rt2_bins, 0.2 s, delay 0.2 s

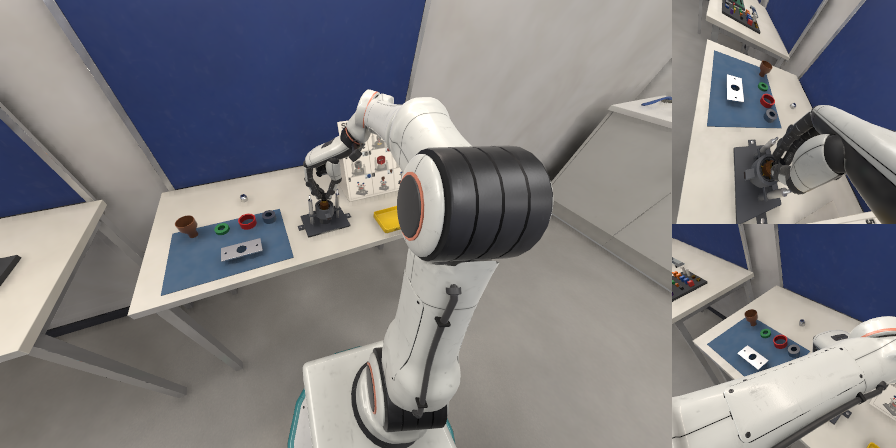R 599 29 136, 1 0 -100, 53 85 0, 8, tips 23 50 177, 34 79 177, 8 80 178, -15 61 79, -31 59 72. Camera 19 136 592, 68 -17 -72, -25 -97 0

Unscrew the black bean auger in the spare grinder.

0 128 128 128 128 128 128 230 128 127 128 128 130 128 128 130 128 128 128 128 128 128 128
